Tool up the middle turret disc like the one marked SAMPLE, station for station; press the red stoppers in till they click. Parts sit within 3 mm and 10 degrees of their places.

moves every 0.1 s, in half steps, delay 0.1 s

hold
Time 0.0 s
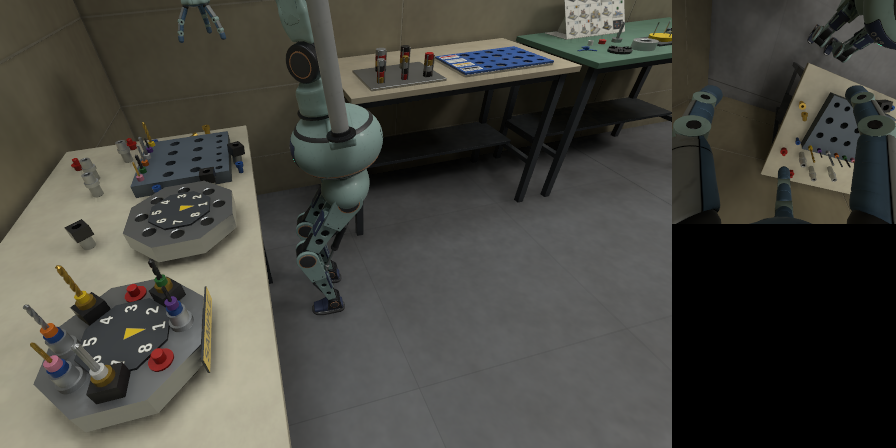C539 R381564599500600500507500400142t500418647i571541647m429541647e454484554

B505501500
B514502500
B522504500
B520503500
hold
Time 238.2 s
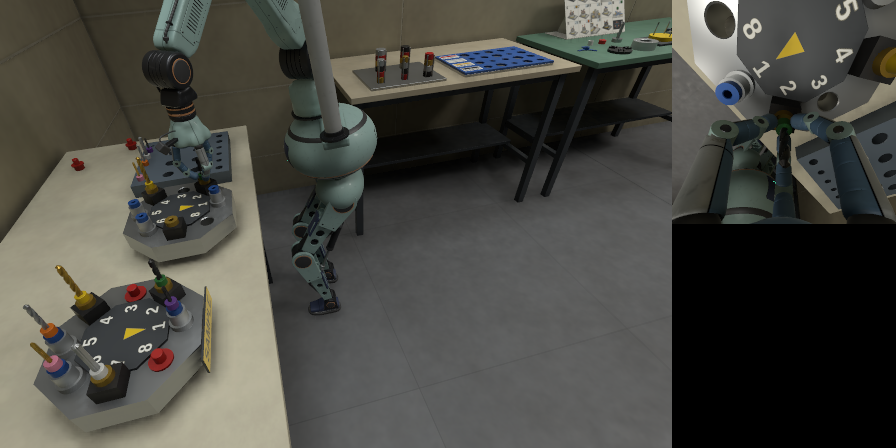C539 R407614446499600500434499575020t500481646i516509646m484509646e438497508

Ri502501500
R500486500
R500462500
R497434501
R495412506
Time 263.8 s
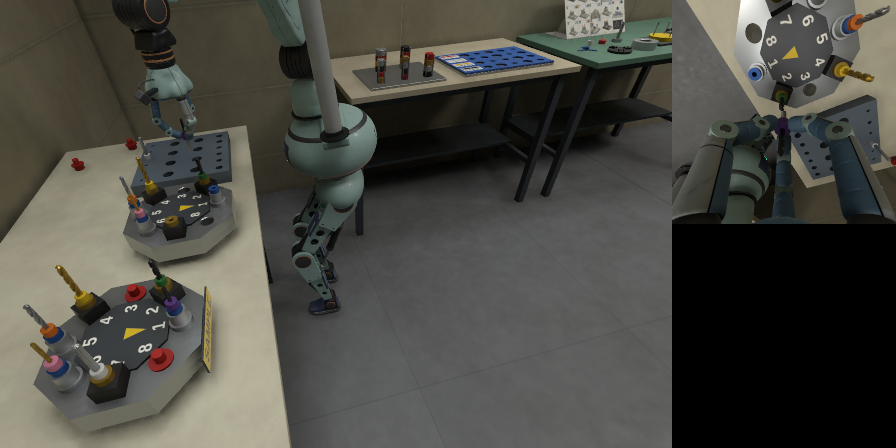C539 R408587443500600501425499566013t500484644i512507643m488507644e443491517

R553560443
R533566462
R515558483m518488487
R503540497
R499520502
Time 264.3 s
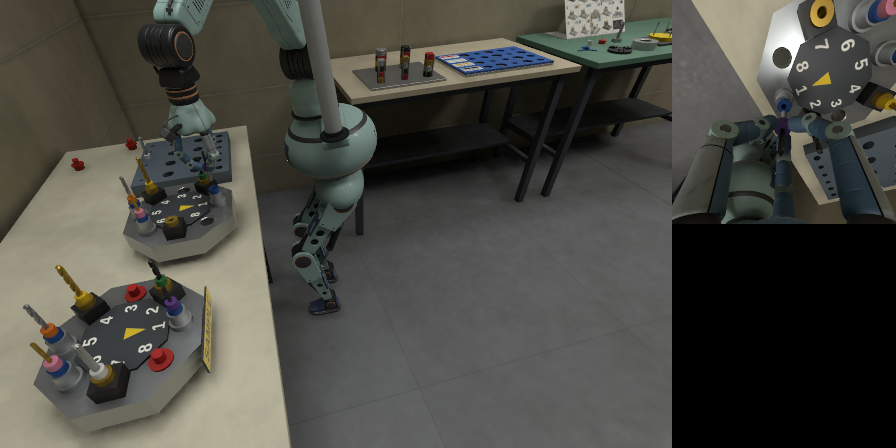C539 R418601432500600500424500565013t500484644i512507643m488507644e443497505

hold
hold
hold
R498506499499500497500
R496510498
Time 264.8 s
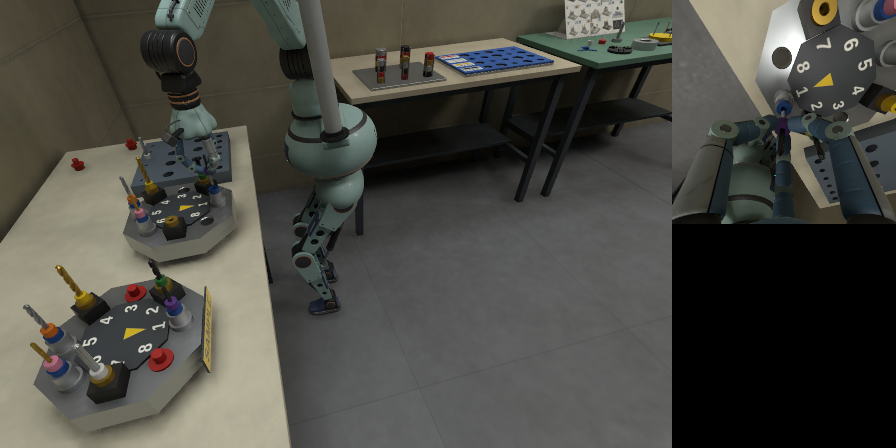C539 R418603432500600500424500565013t500484644i512507643m488506644e443497504

R496516498499500497500
R500520500
R500524500
R500526500
R500530500
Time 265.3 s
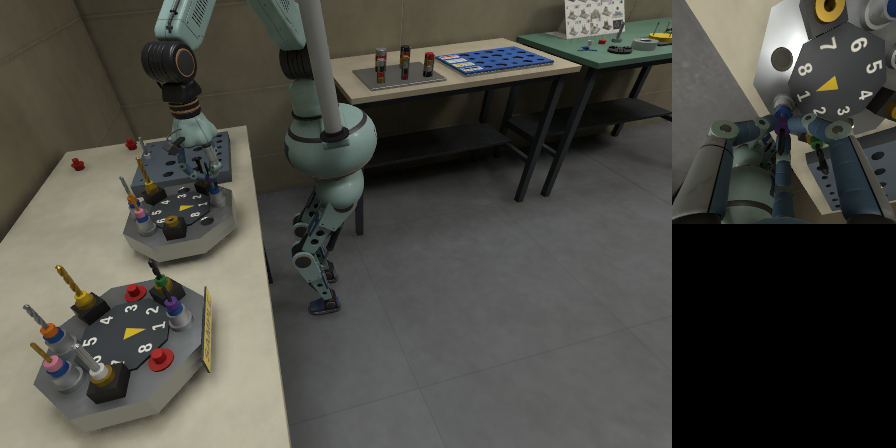C539 R417608432502600499424502566012t500484644i511507643m488506643e442499502

R500530500
R500518500i484489489
hold
hold
Rt500513494i487492492m514491491
Rt500504498i495497498m505497497
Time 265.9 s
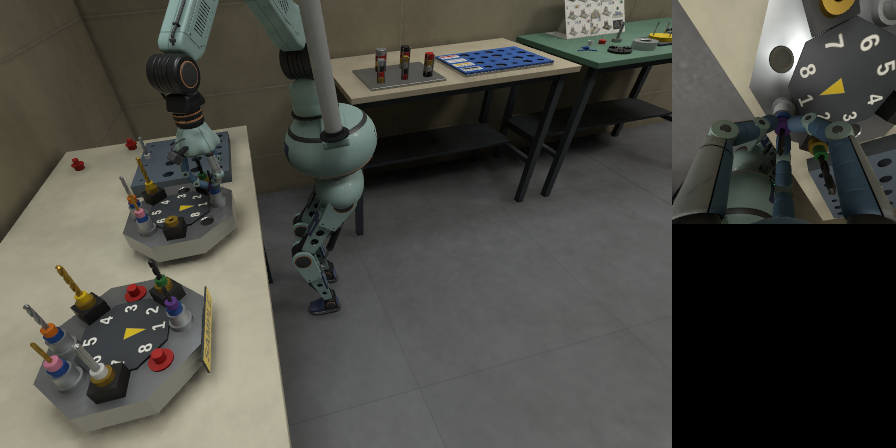C539 R417613432502600499424502566013t500484644i512506643m488506643e441501500

Rt500499500i501501500m499500500
Rt500498500i502501500m498501500
Rt500498500
hold
R498496499
R500478500
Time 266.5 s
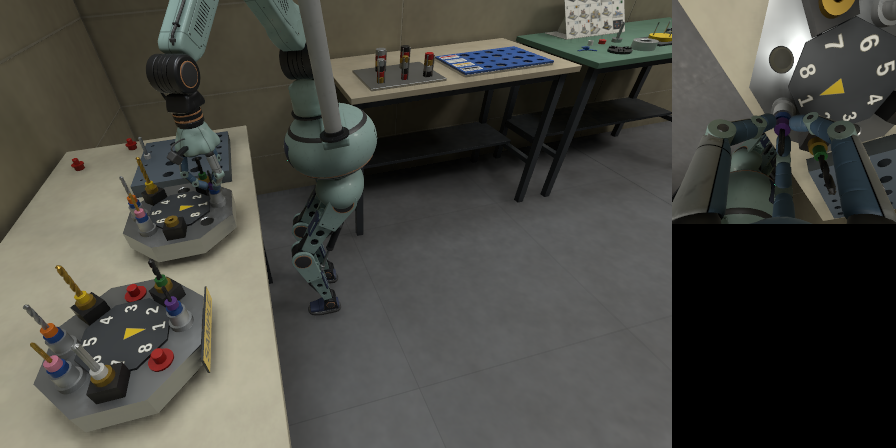C539 R417613432502600499424502566018t500481645i514508643m485508644e441500500

R499454502t500501500
R495426506t500499500i502501500m499501500
R487408514t500498501i504502502m497502502
R475406526t500497501i505503502m496503502
R463418538t500497501i505503502m496503502
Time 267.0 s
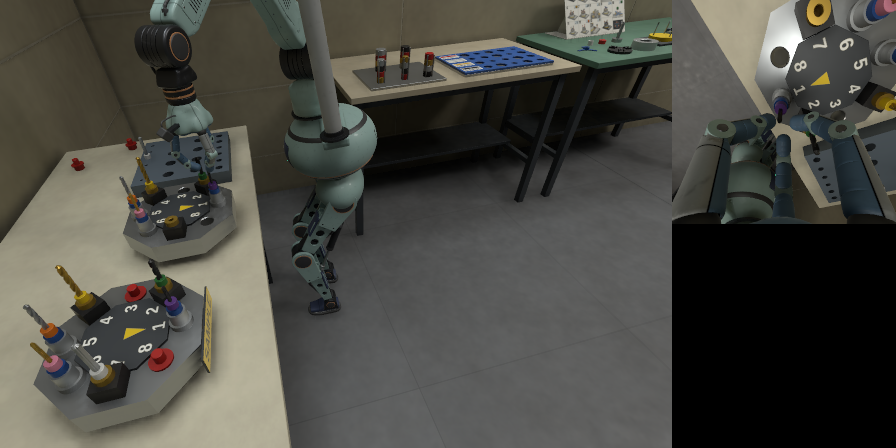C539 R416598433502600499424502566020t500480645i515508644m485508644e443496507

R448438551i503502502m497502501
R436456563t500498501
R431478567i501501501
R428494570m499501501
R427510572
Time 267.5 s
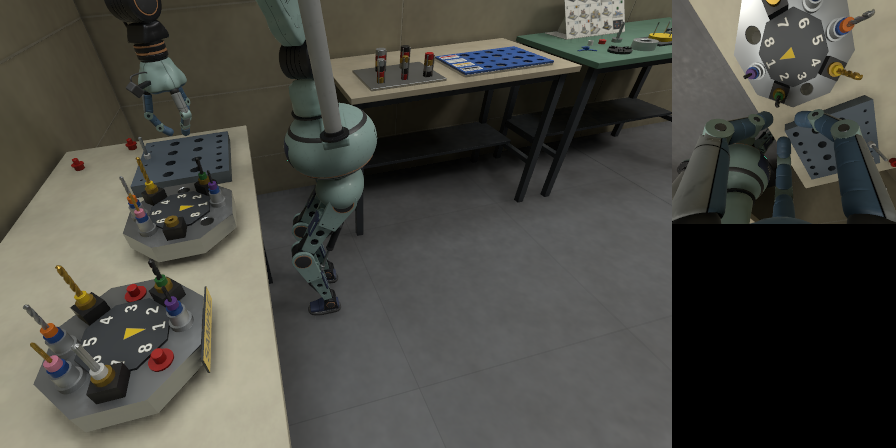C539 R401583448502600499425503566029t500477646i520511647m481511646e442491519

R428518570501500503500
R427522572
R428522570
R429524568
R429526568
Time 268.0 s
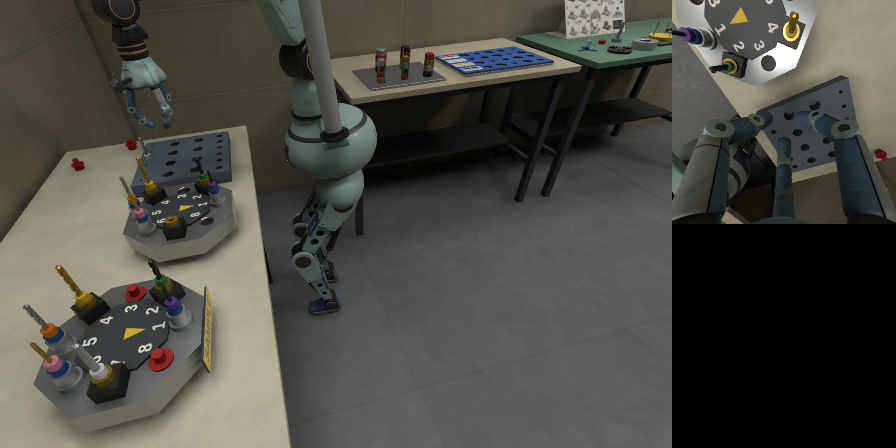C539 R384586465502600499424502566030t500477647i520512647m480512647e437491525

R430524569503500503500
R430524571
R430526569
R429526568
R429526568
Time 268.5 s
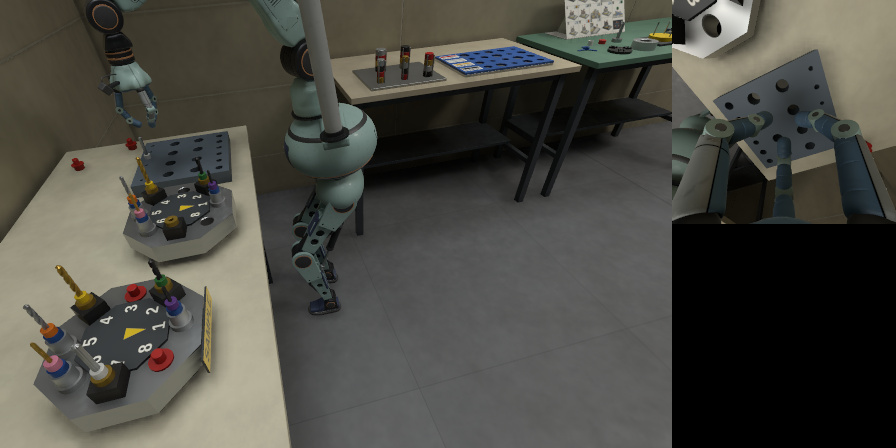C539 R362594487501600499424501565030t500477647i520512647m480512647e429494529

R429528568
R431532567
R436536563
R451536548
R468532531
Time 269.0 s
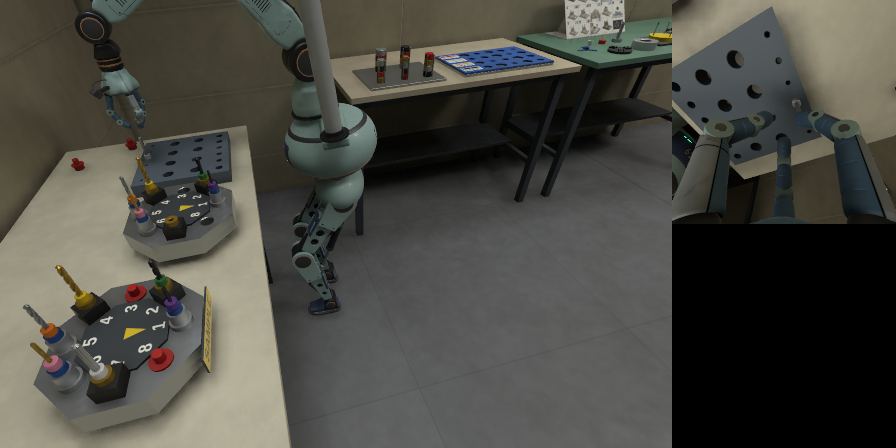C539 R343602505501600499424501566030t500477647i520512647m480512647e416500532

R484522515
R496516505
hold
hold
hold
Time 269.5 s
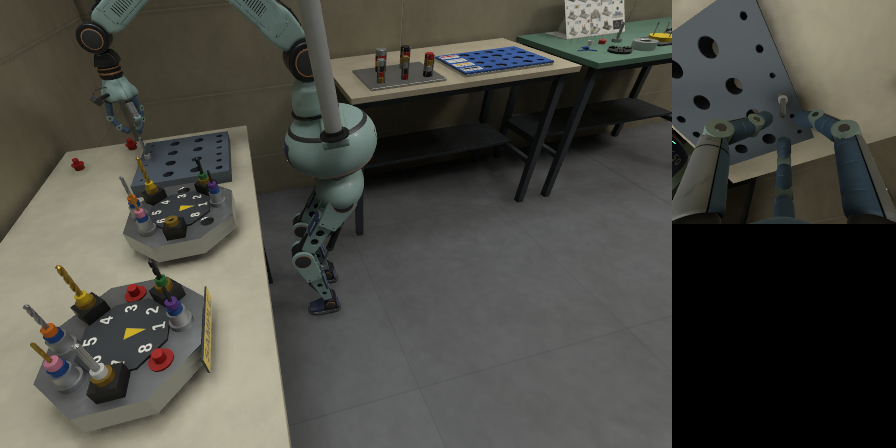C539 R339608509500600500424500566030t500477647i520512647m480512647e412504532

hold
R501520498
R502542496
R502558496
R498562499
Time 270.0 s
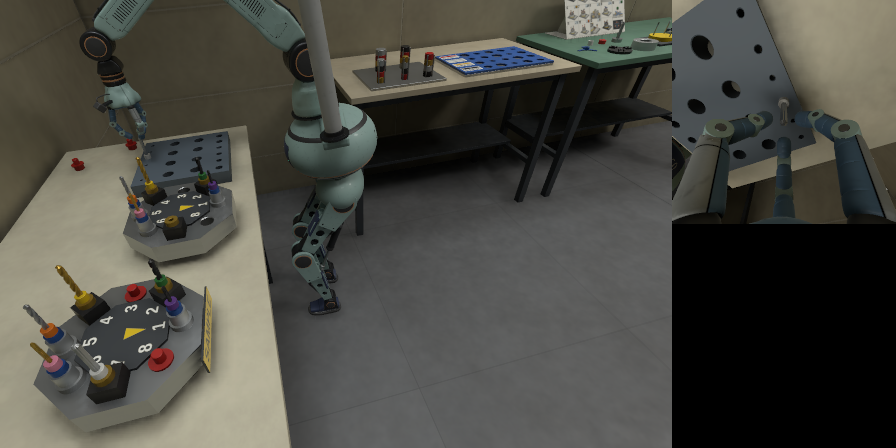C539 R339614509500600500424500565030t500477647i520512647m480512647e411505532

R500566500
R500564500
R500552500
R500540500
R500520500
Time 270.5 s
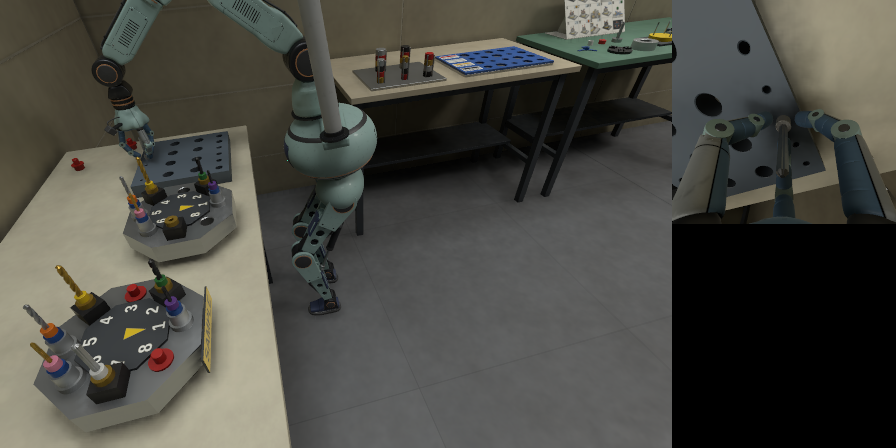C539 R339630509501600500424500566030t500477647i520512647m480512647e404512530

hold
hold
R500502500t500505500i496498500m504497500
R500500500
R500498500t500505500
Rt500505500i496498500m504498500
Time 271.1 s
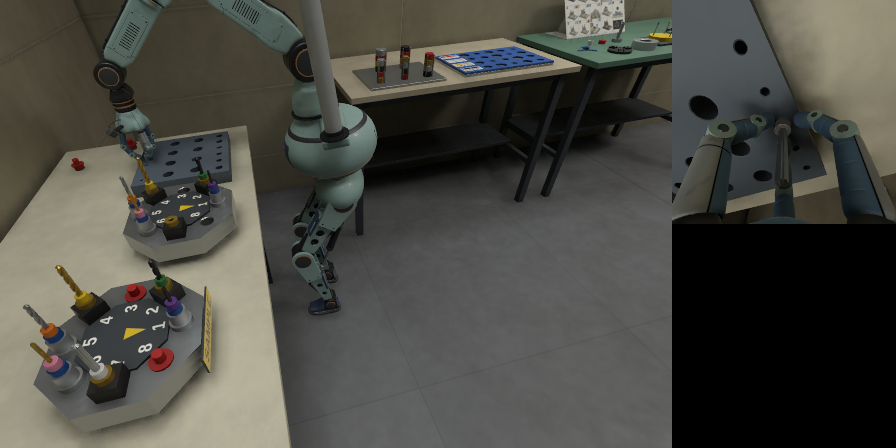C539 R339631509500600500424500566024t500480647i518510646m482510646e403513529

Rt500505500i496498500m504498500
Rt500505500i496498500m504498500
Rt500499500i496497500m499500500
R500496500i496497500m499500499
R500480500t500506497i494497497m507495496
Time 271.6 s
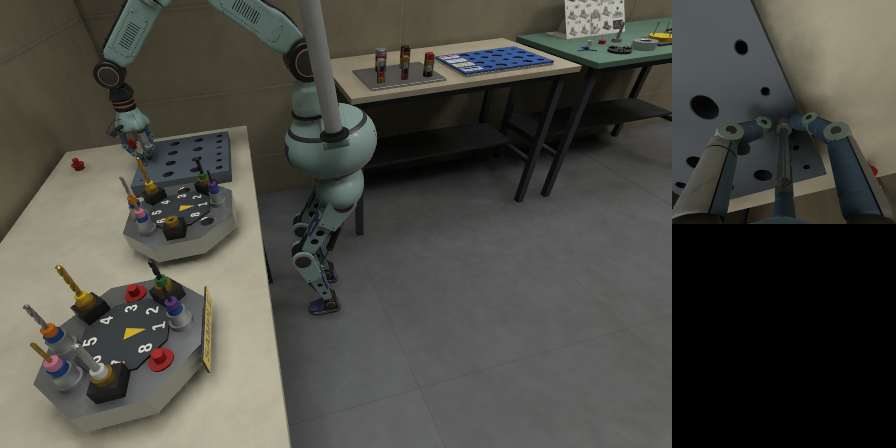C539 R339631509500600500424500565016t500484647i513508647m485509647e403512529

R502460501t500516493i487492491m517490491
R503444497t500519491i484491489m521488488
R507436490
R517432468t500516492m519487489
R532432444
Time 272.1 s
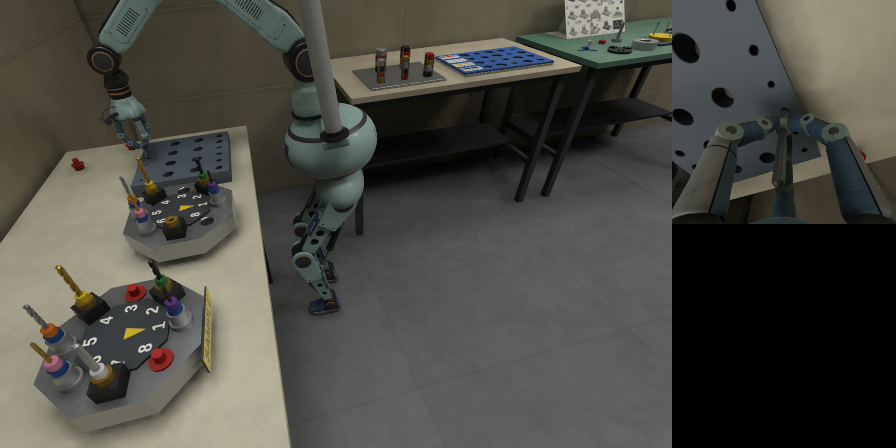C539 R340619508500600500424500566012t500486646i511507646m487509646e408507531

R543440427
R549446419
R550454417t500518491i482489488m521484486
R550458417t500517492i483490489m519485487
R551460414t500516492i484491490m518486488
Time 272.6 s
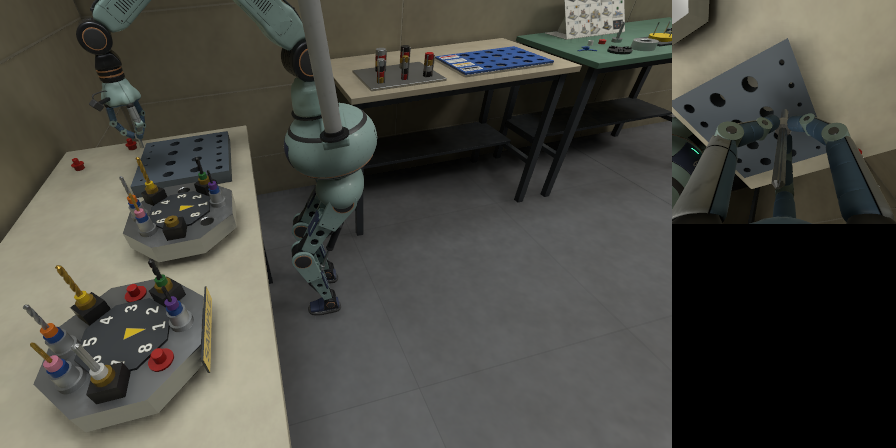C539 R351603489500600500424500565012t500486646i511507646m487509646e419500526

R551462414t500517491i483490489m519485487
R551464414t500516492i485491490m518486488
R551464414
R550466415t500517491i483490489m519485487
R551464414t500516491i485491490m518486488
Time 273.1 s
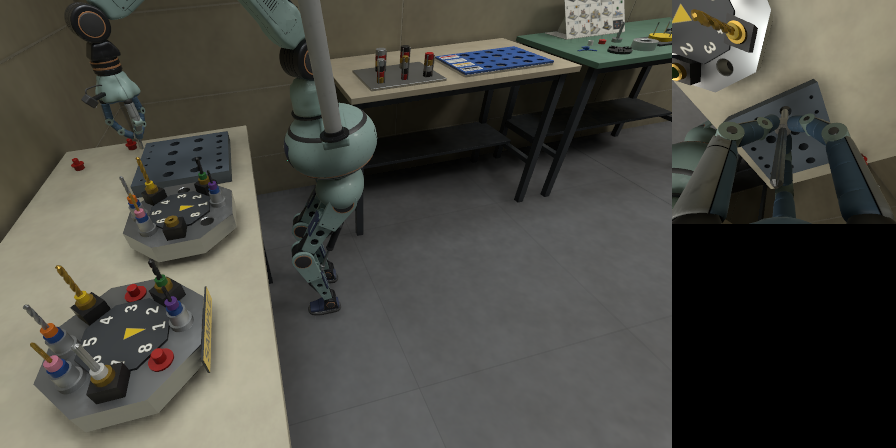C539 R365593465500600500424500566012t500486647i511507646m487509646e426498518

R552464412
R551464414
R551466414m518485488
R551466414t500517491i484490489m519485487
R552468412t500516492i485491490m518485488
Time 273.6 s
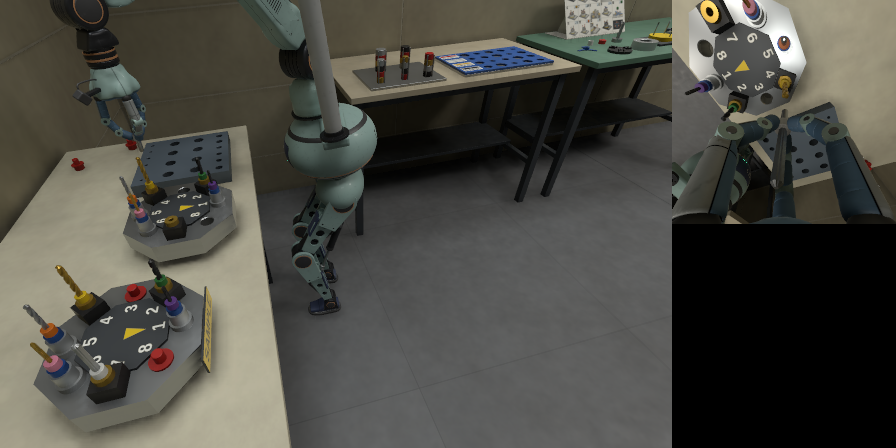C539 R379583441500600500425500566012t500486647i511507646m486509646e431500509

R553476410t499517491i484490489m519485487
R553490410
R552506412t499519489i482489487m522483484
R549532419t499521488i479487485m524482482
R543558427t499522487i478487484m525482481
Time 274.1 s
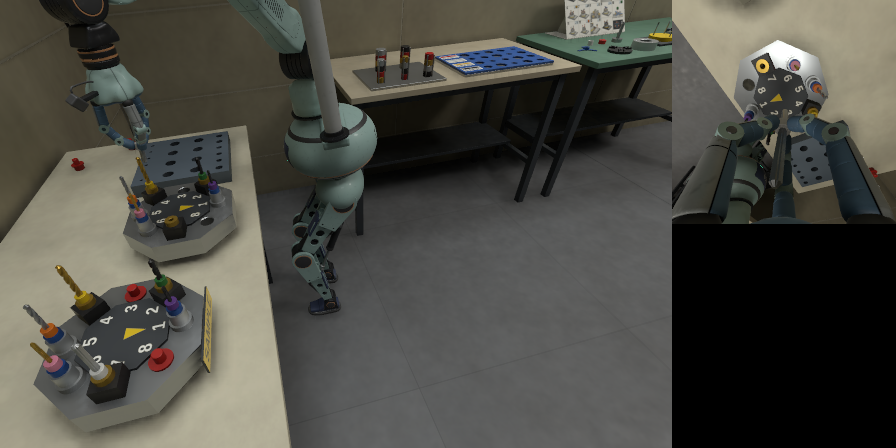C539 R393579417500600500425500566012t500486647i510507645m486508646e434508494

R529580447t499522487
R520590467t499522487i479487485
R510580483
R503560495
R500538500
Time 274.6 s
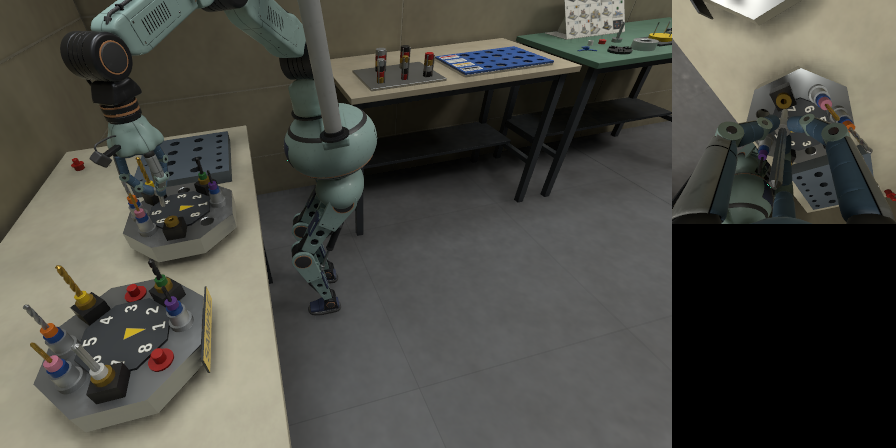C539 R401599404500600500424500566012t500486646i510507645m486508646e435519483

R499520502
R500506500t499516491i486490490m519485487
Rt499516492i486491492m518485488
Rt499516491i486491491
Rt499517491
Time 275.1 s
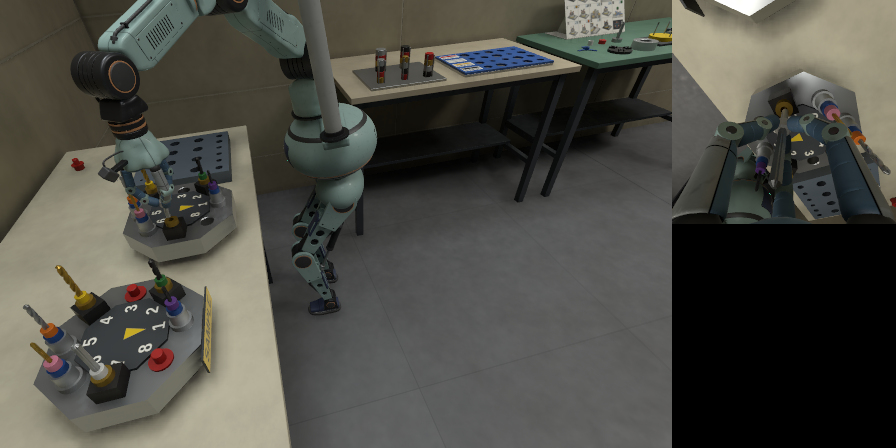C539 R401604404500600500424500566012t500486647i510507645m486508646e434520482

hold
R497504501504500491500
R496510500509500485500
R495518497
R498520499502500496500
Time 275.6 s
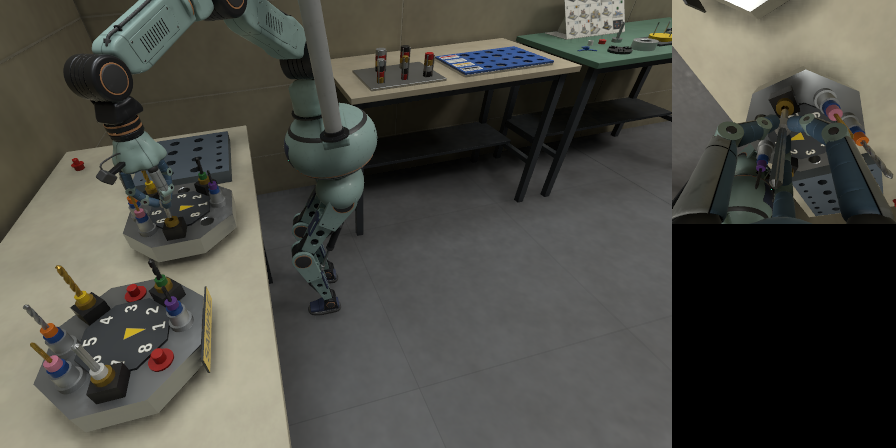C539 R401605404506600503425502566012t500486647i511507646m486508647e432524480

R502522501
R500526500t499517491i487491491m518485487
R498530499
R500530500
R500518500
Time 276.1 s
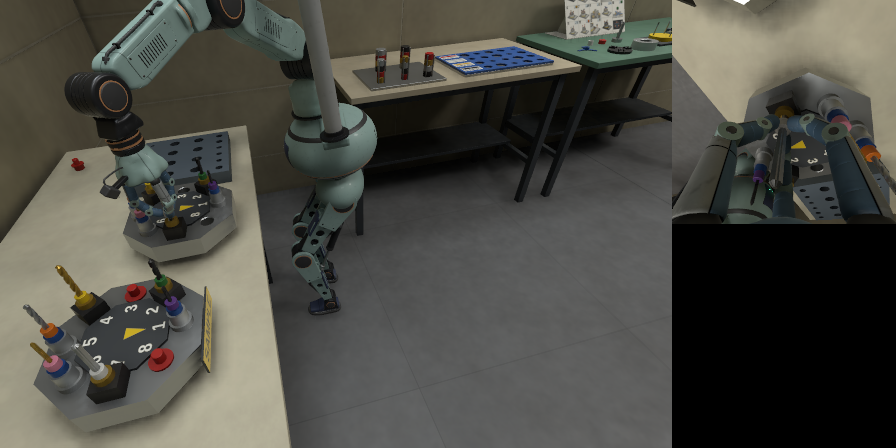C539 R400612404507600504425503566012t500486647i511507645m486508646e431527478

hold
Rt499518490i486490491m520484486
R500502500t499520489i484489489m522483484
Rt499516491i486491491m518486488
Rt500506498i495497498m506495497
Rt500499500i501501500m499500500
R500500500t500497500i503502500m497502500
Rt500495500i504502500m496502500
Rt500492499i508504500m493504499
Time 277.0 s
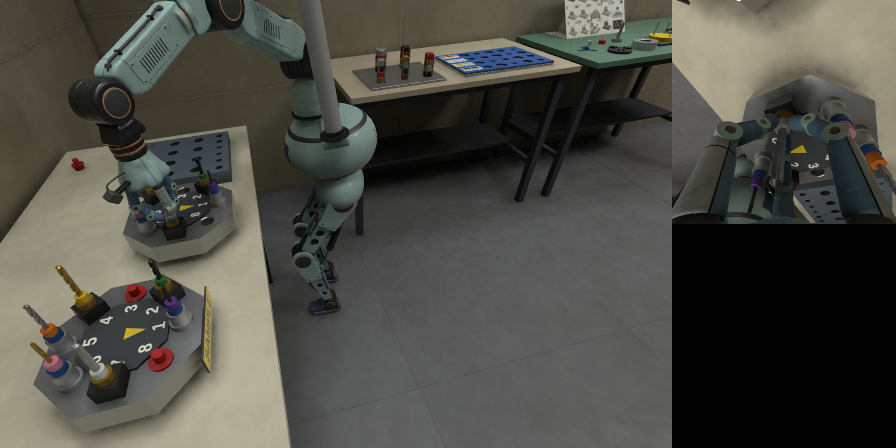C539 R400614404507600504425503566016t500484647i512508646m484509647e431527478

Ri507504501m495503500
Rt500496500i505503501m498502500
R500496500
R500476500
R499450502t500501500i501500500
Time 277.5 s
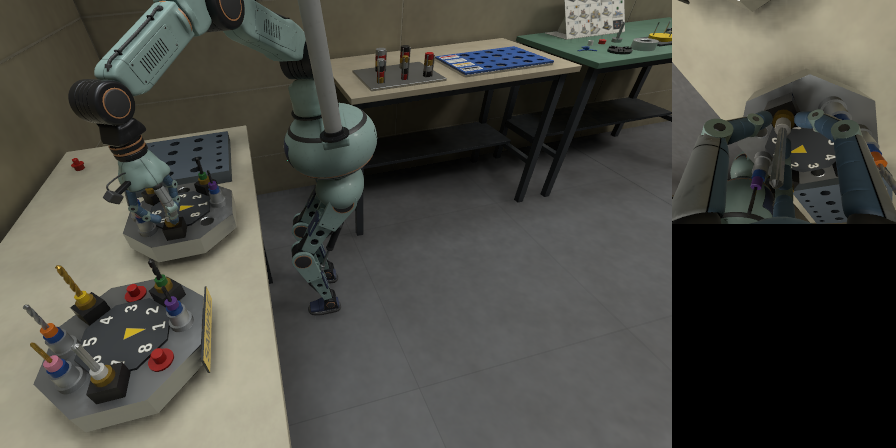C539 R400614404507600504425503566031t500476646i519511646m479512646e431527478

R498422504
R497404505
R496396509
R492400516
R480416535
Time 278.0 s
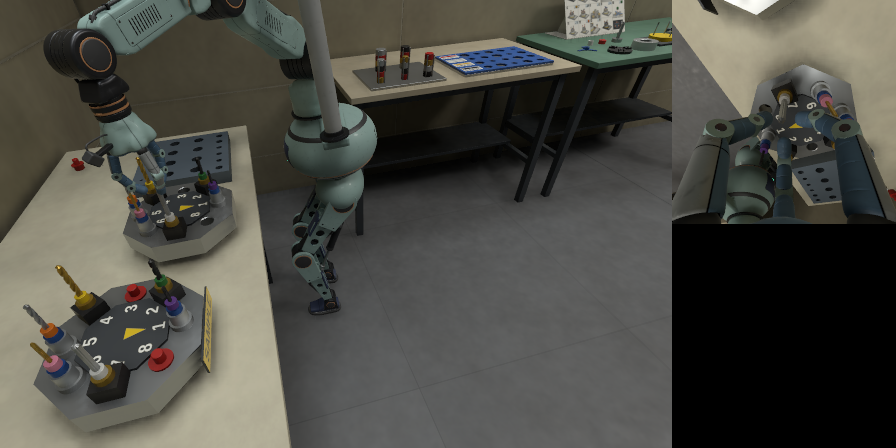C539 R400593405507600503425503566031t500477647i520512646m480512646e432521482

R467440557
R457478575
R451510586500502500500
R451526587
R450526589501502503500
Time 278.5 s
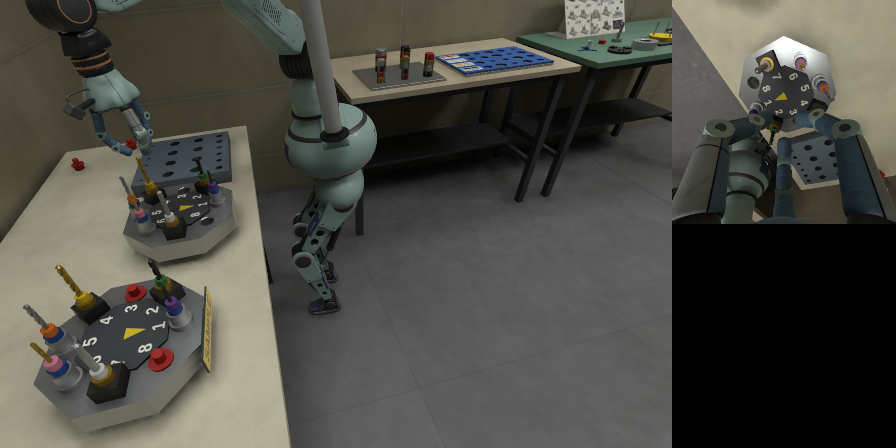C539 R391581421507600503425504566031t500477647i520512646m480512646e430510494

R450526589501502503500
R450526589501502503500
R450526589499502502500
R449526591499502502500
R449526591501504503500
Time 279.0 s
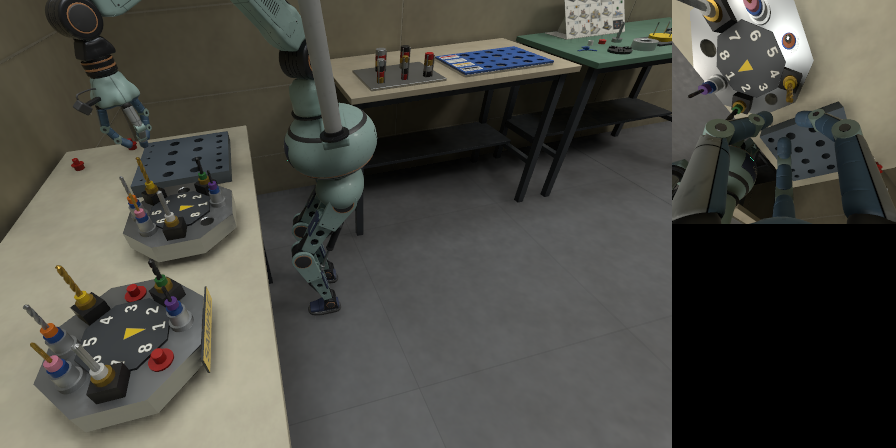C539 R377588445506600502426503567031t500477647i520512646m480512646e427502508

R450526589
R450526589501502503500
R449524586499502502500
R450526589499504502500
R450526589
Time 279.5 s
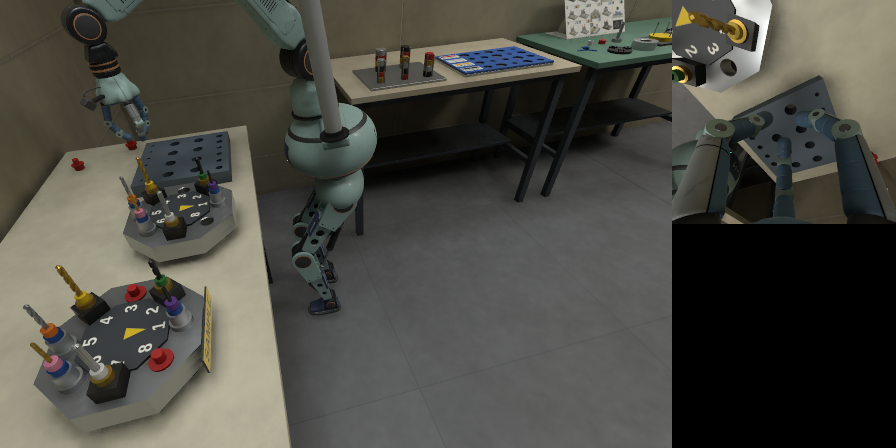C539 R365595468504600502428502569031t500477647i520512646m480512646e424499519

R450526589501502503500
R448526588501502503500
R448526588501504503500
R450526589
R451526587501502503500
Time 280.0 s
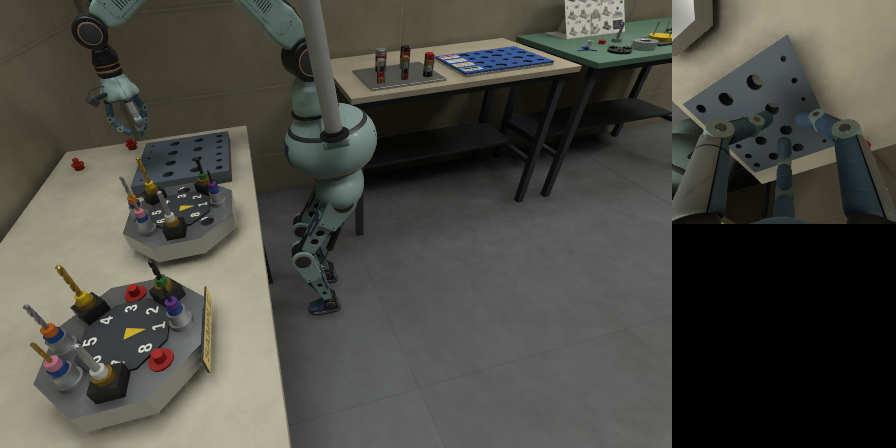C539 R349603494503600501430502571031t500477647i520512646m480512646e418501527

R448526588500502504500
R451526587
R450526589499502502500
R450526589499504502500
R448526588
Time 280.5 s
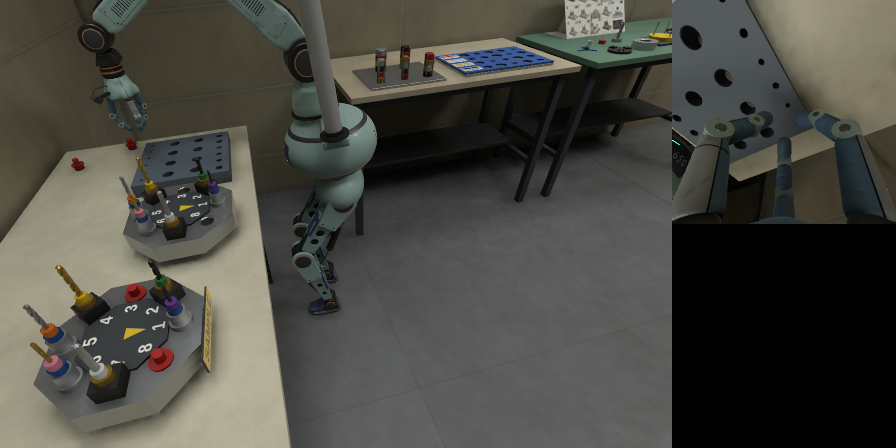C539 R336610519502600500431501573031t500477647i520512646m480512646e409505536

R449526586501502503500
R450526589
R451528587501502503500
R453532582
R466538559
